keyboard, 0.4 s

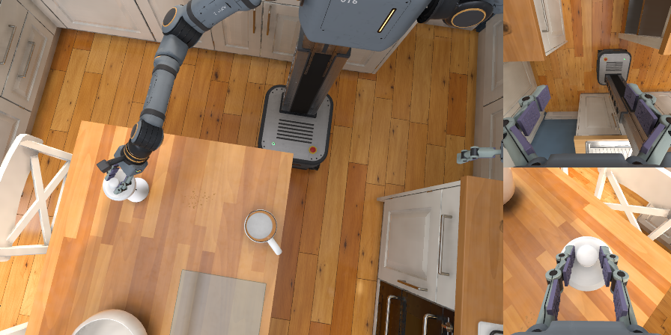R -400 936 122, -60 67 -44, -58 0 81, 38. L 539 722 139, 0 100 0, -99 0 16, 106. Camera 2062, 0 98 18, 100 0 0

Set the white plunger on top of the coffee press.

R> f1 x8
